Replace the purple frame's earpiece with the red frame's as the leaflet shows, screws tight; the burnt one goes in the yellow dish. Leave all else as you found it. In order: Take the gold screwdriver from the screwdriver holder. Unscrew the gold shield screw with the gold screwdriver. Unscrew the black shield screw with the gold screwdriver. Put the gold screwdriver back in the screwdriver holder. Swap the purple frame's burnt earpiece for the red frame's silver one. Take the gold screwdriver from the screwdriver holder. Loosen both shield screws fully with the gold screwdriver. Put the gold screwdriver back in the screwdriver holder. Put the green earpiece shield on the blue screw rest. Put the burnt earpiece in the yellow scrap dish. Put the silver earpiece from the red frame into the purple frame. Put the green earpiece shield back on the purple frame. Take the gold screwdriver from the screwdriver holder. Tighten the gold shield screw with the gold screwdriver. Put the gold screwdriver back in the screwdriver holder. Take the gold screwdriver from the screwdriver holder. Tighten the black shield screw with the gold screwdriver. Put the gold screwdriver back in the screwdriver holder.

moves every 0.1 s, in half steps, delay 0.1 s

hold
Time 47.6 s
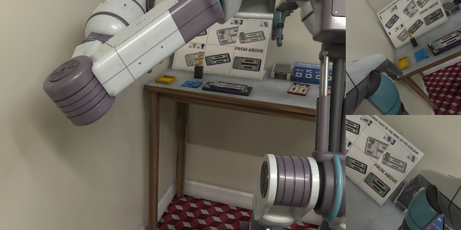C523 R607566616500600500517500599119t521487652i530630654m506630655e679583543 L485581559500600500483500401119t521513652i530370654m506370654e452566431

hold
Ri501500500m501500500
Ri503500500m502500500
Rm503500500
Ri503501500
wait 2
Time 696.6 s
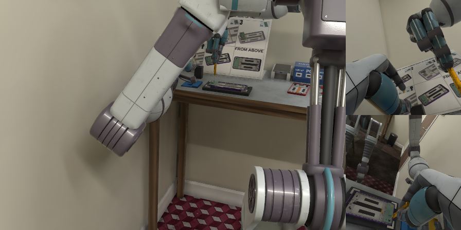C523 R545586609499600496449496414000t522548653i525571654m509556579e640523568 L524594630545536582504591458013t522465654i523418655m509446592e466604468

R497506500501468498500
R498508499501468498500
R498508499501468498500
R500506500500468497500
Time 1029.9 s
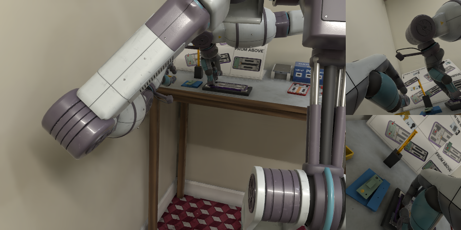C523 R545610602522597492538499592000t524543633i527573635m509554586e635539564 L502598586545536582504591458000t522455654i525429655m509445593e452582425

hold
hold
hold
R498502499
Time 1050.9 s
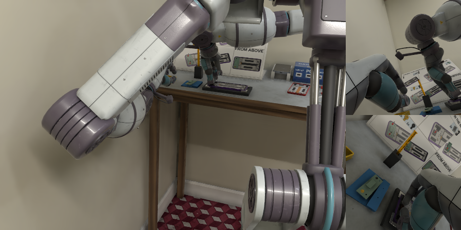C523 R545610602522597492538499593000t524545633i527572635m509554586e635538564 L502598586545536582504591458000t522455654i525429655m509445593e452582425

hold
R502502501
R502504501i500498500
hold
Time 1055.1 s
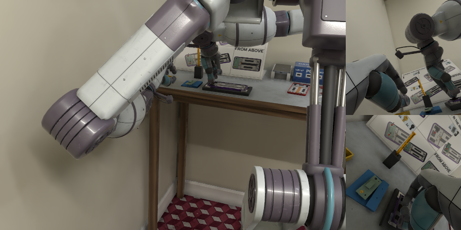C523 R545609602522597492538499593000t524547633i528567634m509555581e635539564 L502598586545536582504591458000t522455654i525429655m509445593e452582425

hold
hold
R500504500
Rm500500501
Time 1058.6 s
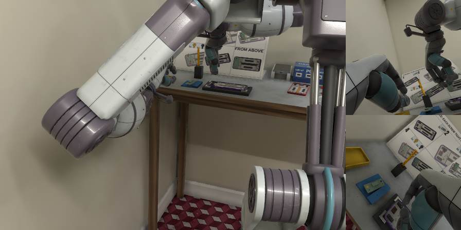C523 R544600601517599498502502600001t524543633i527574635m508554592e649530566 L502598586545536582504591458000t522455654i525429655m509445593e452582425

R499494494497472508500 L500500503
R497496493497470508500 L506500512
R495496494499470509500 L511498522
R496496492499472509500 L515498530
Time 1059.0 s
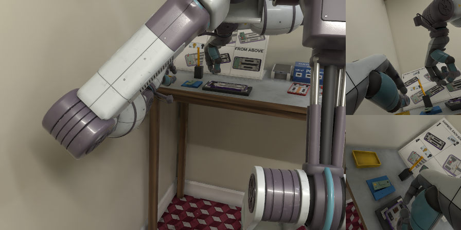C523 R543598600512599500480503598001t524543633i527574635m508554593e657529565 L503598587545536582504591458000t522455654i525429655m509445593e452583426

R496494492497472508500 L518496537
R494496491497472508500 L519496540
R492498490497474508500 L519496543
R494500491498476506500 L521496544
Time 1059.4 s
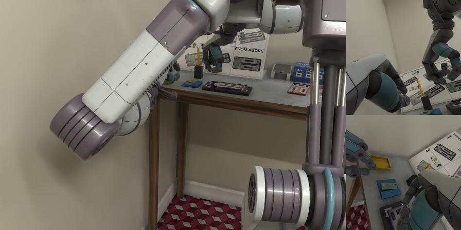C523 R542597598507600501459502591001t524543633i527574635m508554593e664527564 L507597595545536582504591458000t522455654i525429655m509445593e454588433

R494498491498476506500 L522494545
R495500489498476506500 L524494546
R495500489498478506500 L523494548
R494500491498482506500 L523494548
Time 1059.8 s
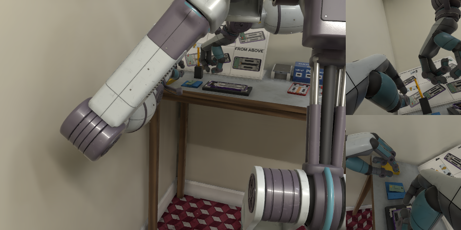C523 R540597596503600501443501582001t524543633i527574635m508554593e669527563 L511596605545536582504591458000t522455654i525429655m509445593e456593442

R493500493498484506500 L523492548
R496500495 L521492547
R501500498499496502500 L520496545
R500500500 L521496544
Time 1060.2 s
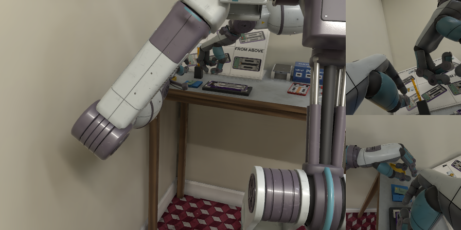C523 R539597594500600500434500575001t524543633i527574635m508554593e671527562 L516595615545536582504591458000t522455654i525429655m509445593e459598453

L520496541
L519496540
L520496538
L518496534
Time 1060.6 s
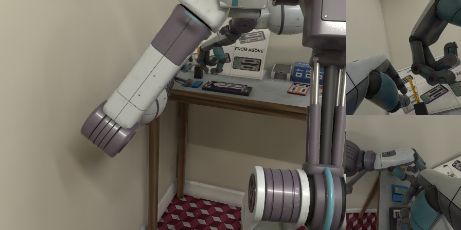C523 R539597594500600500434500575001t524543633i527574635m508554593e671527562 L521594624545536582504591458000t522455654i525429655m509445593e463601462

L513498526
L507498515
L501498506
hold
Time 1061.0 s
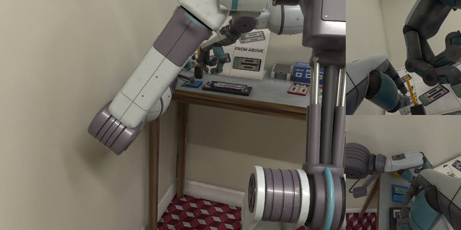C523 R539597594500600500434500575001t524543633i527574635m508554593e671527562 L524594630545536582504591458000t522455654i525429655m509445593e465603468

hold
hold
L501504496
L504508491
L505512486
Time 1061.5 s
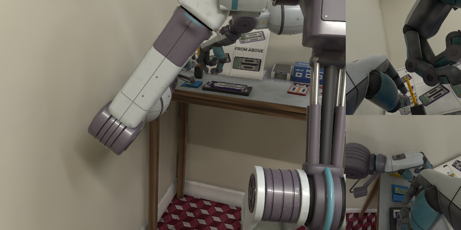C523 R539597594500600500434500575001t524543633i527574635m508554593e671527562 L524594630545536582504591458000t522455654i525429655m509445593e465603468

L503512485
L502510487
L501510488
hold
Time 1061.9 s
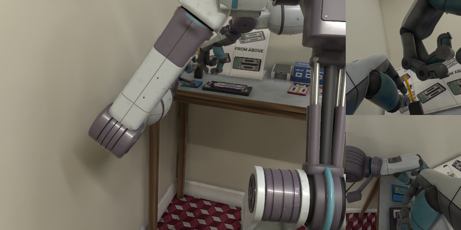C523 R539597594500600500434500575001t524543633i527574635m508554593e671527562 L524596627545536582504591458000t522455654i525429655m509445593e466603465

L501502498
hold
hold
L492498487
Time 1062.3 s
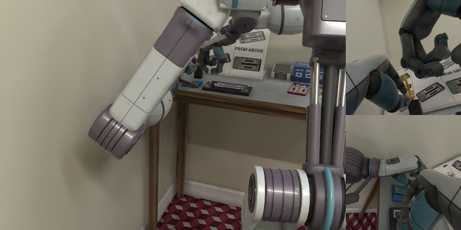C523 R539597594500600500434500575001t524543633i527574635m508554593e671527562 L524597626545536582504591458000t522455654i525429655m509445593e466604464

L484498474
L480496466
L479498463
L477498460
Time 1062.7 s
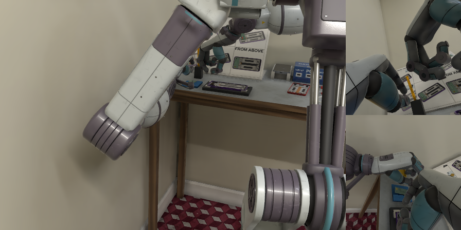C523 R539597594500600500434500575001t524543633i527574635m508554593e671527562 L521596621545536582504591458000t522455654i525429655m509445593e464602459

R502500501500502500500 L475500458
R503500502500506500500 L474500457
R504500505500512500500 L475500456
R503500507502516501500 L473502454
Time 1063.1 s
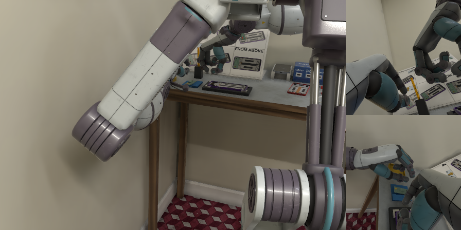C523 R540597594499600500436500577001t524543633i527574635m508554593e671527562 L516596611545536582504591458000t522455654i525429655m509445593e460598450

R504500508502516501500 L472502453
R506500509500518500500 L470502452
R508500510500520500500 L473504452
R506502509502520501500 L476504451
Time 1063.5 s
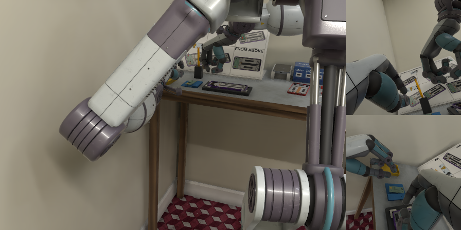C523 R541597596499600500447499585001t524543633i527574635m508554593e671529562 L509597601545536582504591458000t522455654i525429655m509445593e456592440

R505502511502520501500 L479504453
R506504509500522500500 L478504458
R506504509502524501500 L480506462
R504504508502524501500 L482506466
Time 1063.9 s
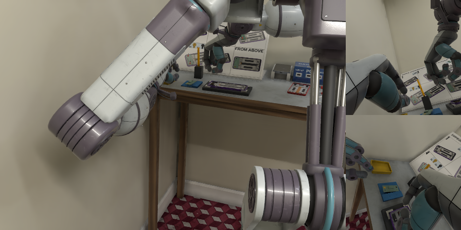C523 R542598599497600501463498593001t524543633i527574635m508554593e669532562 L504598590545536582504591458000t522455654i525429655m509445593e453585428

R503504507502524501500e486520500 L488504472
R503506507500524500500 L494502484
R505508506500524500500
R506506509502524501500
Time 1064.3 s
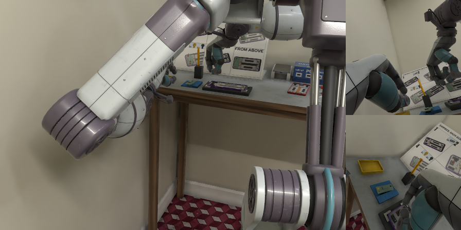C523 R543599600496600501479498598001t524543633i527574635m508554593e666535562 L502598586545536582504591458000t522455654i525429655m509445593e452582425

R503510507502524501500
R502508504503524500500
R500508503501524498500 L498500499
R502510504500524500500
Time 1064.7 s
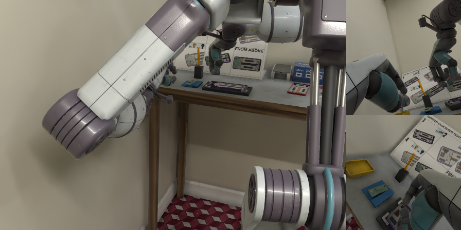C523 R544600601496600503497497600001t524543633i527574635m508554593e663538562 L502598586545536582504591458000t522455654i525429655m509445593e452582425

R502510504502524501500
R500510503502522501500
R500510503500520500500
R502510501500520500500
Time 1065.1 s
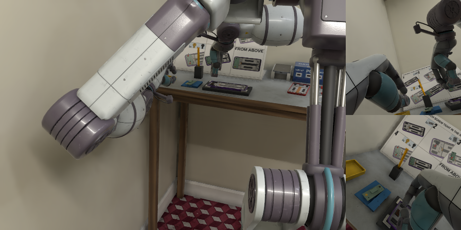C523 R544603602495600504516497599001t524543633i527574635m508554593e657542561 L502598586545536582504591458000t522455654i525429655m509445593e452582425

R501510498502520501500e479502502
R500514497502518501500e478490507
R500516500500518500500e478486507
R500524500500516500500e477484508
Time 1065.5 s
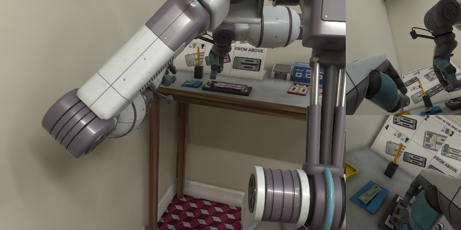C523 R544605602495600505528497596001t524543633i527574635m508554593e655542562 L502598586545536582504591458000t522455654i525429655m509445593e452582425

R497526500500514500500e479480510
R500520500
hold
hold
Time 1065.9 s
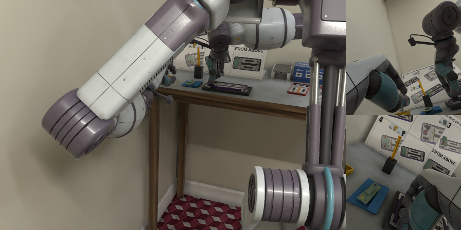C523 R544610602495600505536497593001t524543633i527574635m508554593e651539563 L502598586545536582504591458000t522455654i525429655m509445593e452582425

hold
R501502498501500498500
hold
R501504498
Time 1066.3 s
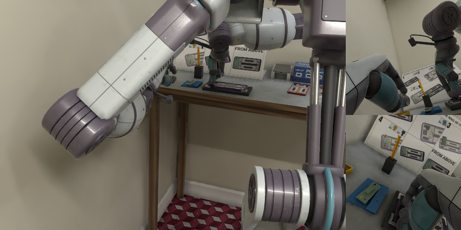C523 R544610602496600506536496593001t524543633i527574635m508554593e651539563 L502598586545536582504591458000t522455654i525429655m509445593e452582425

R500504500
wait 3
R500502500
hold
R498502499
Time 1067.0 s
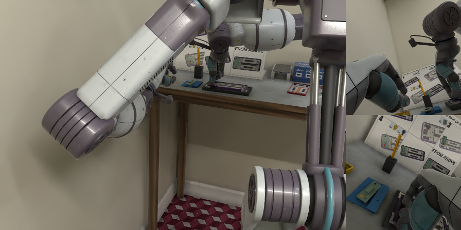C523 R544611602496600506536496593001t524543633i527574635m508554593e650540563 L502598586545536582504591458000t522455654i525429655m509445593e452582425

hold
R500502500
Rt500499501
hold
R499502502
Rt500501501i500498500
Rt500504500i500495500
hold
Rt500504500i501495500
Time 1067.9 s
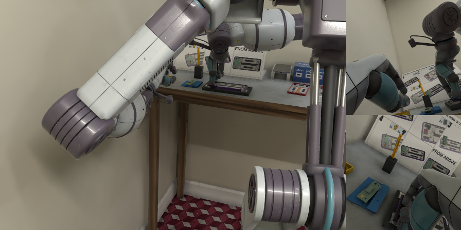C523 R544611602496600506536496593000t524545633i527571635m508554593e650540563 L502598586545536582504591458000t522455654i525429655m509445593e452582425

Rt500499500i500495500
R500502503t500499500i500500499
R500502503t500501499i500500499m500500498
Rt501503499i500500499m500499496
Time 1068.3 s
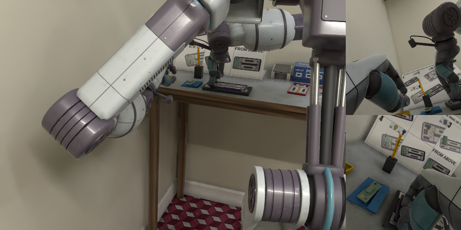C523 R544611602496600506536496593000t524545633i528568635m508554593e650540563 L502598586545536582504591458000t522455654i525429655m509445593e452582425

Ri501498500
Ri500498500m500500497
R502500501499500502500t501501499i500501500m500501500
R502498501t500498500i499505501m500501503
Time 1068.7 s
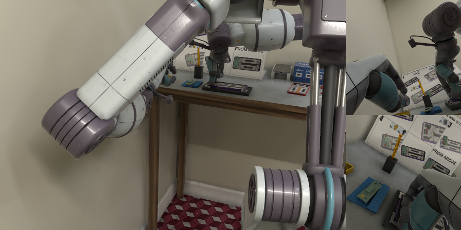C523 R544611602495600505536497593000t524546633i528566634m508554588e650540563 L502598586545536582504591458000t522455654i525429655m509445593e452582425

R500496503497500500500t500497500i499508501m500500503
R500496503496500502500t500497501m500500503
Rm500500502
R501500498t500499500
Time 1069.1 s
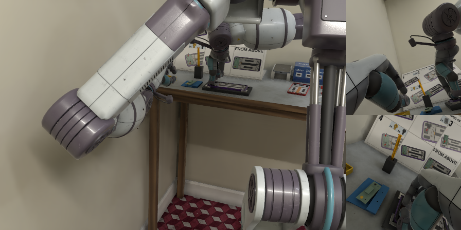C523 R544610602494600504536499593000t524543633i527574635m508554592e651539563 L502598586545536582504591458000t522455654i525429655m509445593e452582425

hold
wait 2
R500502500
R501504498
R501504498
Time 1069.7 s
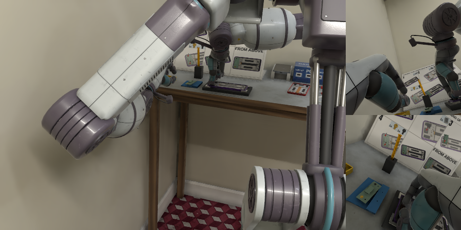C523 R544610602494600503536499593001t524543633i527574635m508554593e651540563 L502598586545536582504591458000t522455654i525429655m509445593e452582425

hold
hold
hold
R500502500
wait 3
R500504503
Ri499500501
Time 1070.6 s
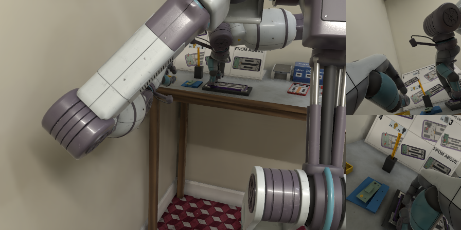C523 R544611602494600503536499593001t524543633i527574635m508554593e651540563 L502598586545536582504591458000t522455654i525429655m509445593e452582425

hold
Rt499499501
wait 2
R500504500t500499501
R499506502
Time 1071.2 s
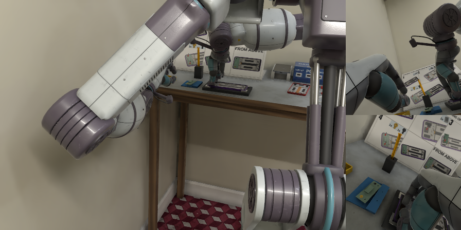C523 R545611602494600504536499593001t524543633i527574636m508554593e651540563 L502598586545536582504591458000t522455654i525429655m509445593e452582425

hold
R500506500i499501500
Rt500498501
hold
Ri499501500
hold
Rt500500501i500499500
Rt500504501i500496501
hold
Rt500500499i500499500
Rt500501498i500499498m500500498
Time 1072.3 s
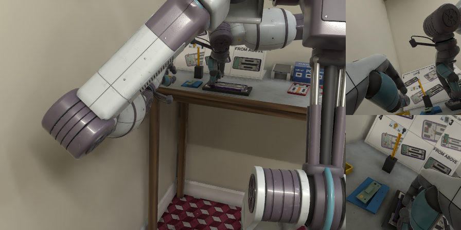C523 R544611602494600504536499593000t524544634i527573637m508554593e651540563 L502598586545536582504591458000t522455654i525429655m509445593e452582425

Rm500500496
hold
R500504500m500500497
hold
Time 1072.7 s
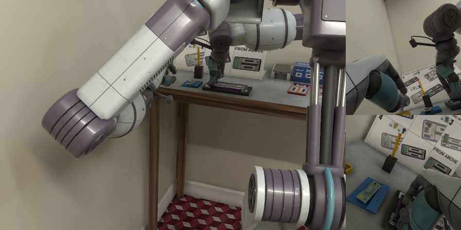C523 R544611602494600504536499593000t524543633i527573635m508554589e651540563 L502598586545536582504591458000t522455654i525429655m509445593e452582425

hold
R500502500
hold
hold
hold
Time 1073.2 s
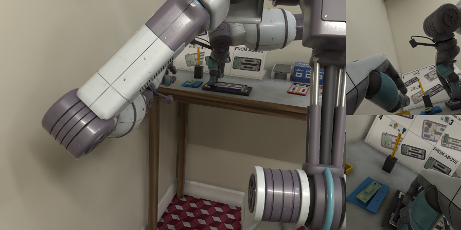C523 R544611602494600504536499593000t524543633i527573635m508554588e651540563 L502598586545536582504591458000t522455654i525429655m509445593e452582425

hold
Rt500501500i500499500m500500499
Rt500499500i500499500m500500501
R500500500i500501500m500500501
R500498500m500500501
hold
R500498500
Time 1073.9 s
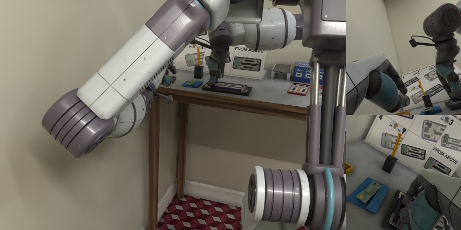C523 R544611602494600503536499593001t524543633i527574635m508554589e651540563 L502598586545536582504591458000t522455654i525429655m509445593e452582425

R500500500m500500502
R500504500m500500503
hold
Rm500500502
Rt501500501
hold
Ri500500501
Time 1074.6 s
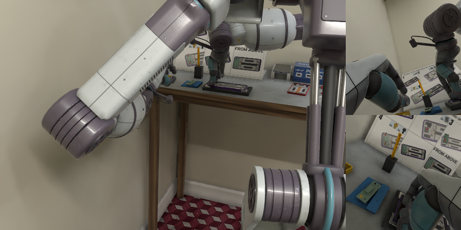C523 R545611602494600503536499593001t524543633i527574635m509554592e651540563 L502598586545536582504591458000t522455654i525429655m509445593e452582425

hold
R498498499t500499501
hold
R498498499
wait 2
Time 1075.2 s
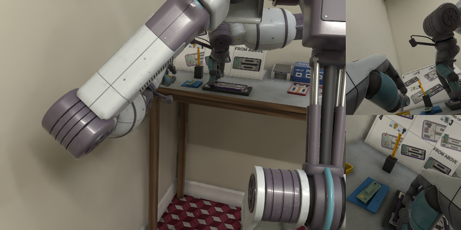C523 R544610602494600503536499593001t524542634i527574636m509554592e651540563 L502598586545536582504591458000t522455654i525429655m509445593e452582425

Rm500500501
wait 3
R500502500
R500504500
hold
R502504501
hold
hold
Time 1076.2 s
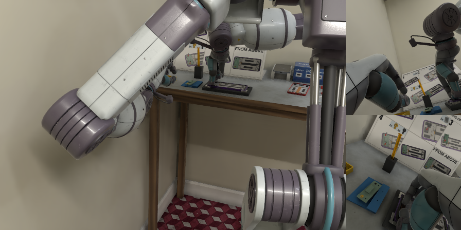C523 R544611602494600503536499593001t524542633i527574636m509554593e651540563 L502598586545536582504591458000t522455654i525429655m509445593e452582425

hold
Rt499502500i500498500
Rt500505500i501494500
hold
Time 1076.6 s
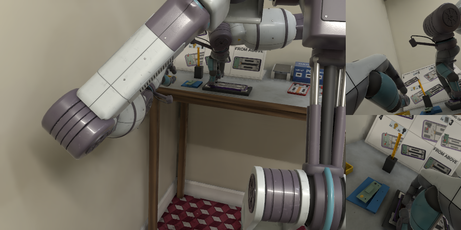C523 R544611602494600503536499593001t524543633i527574636m509554593e651540563 L502598586545536582504591458000t522455654i525429655m509445593e452582425

Rt500499500i500495500
R500504500t500500499i499500500
Rt500501499i500500499m500500498
Rt500502499m500500497
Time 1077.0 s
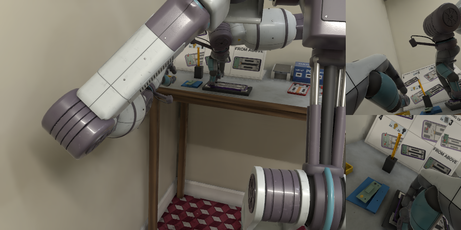C523 R544611602494600504536499593000t524544633i527568635m509554593e651540563 L502598586545536582504591458000t522455654i525429655m509445593e452582425

Rm500500497
Rm500500497
hold
R502500501i499501501m500501500
R502498501t500499500i499504501m500500503
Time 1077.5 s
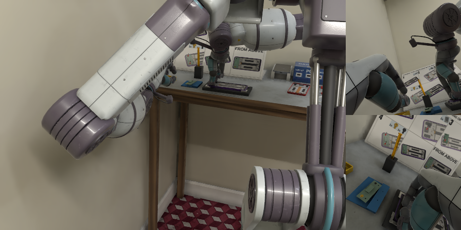C523 R544611602494600503536499593000t524545633i528568634m509554589e651540563 L502598586545536582504591458000t522455654i525429655m509445593e452582425

R500496503498500499500t500498500i499506501
R499496502497500500500m500500503
Rt500498500m500500502
hold
